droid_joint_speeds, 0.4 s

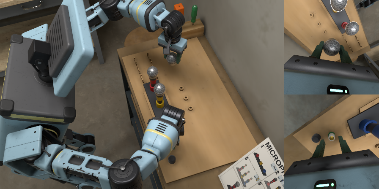R joints 130 32 -110 92 101 -77 63, 543 -169 71, 0 -1 -100, 10 99 -1, 45. L joints 135 22 -93 69 -76 100 -81, 593 146 236, 0 0 -100, -78 62 0, 50. Torso joints 406. Base. Camera 430 -739 1291, 1 56 -83, 99 -11 -6

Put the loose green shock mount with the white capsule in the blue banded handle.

[-0.08, -0.03, -0.11, 0.00, -0.06, 0.15, 0.02, 0.59, -0.01, 0.00, 0.00, 0.00, 0.00, -0.01, 0.00, 0.64, 0.004, 0.000, 0.000, 0.000]
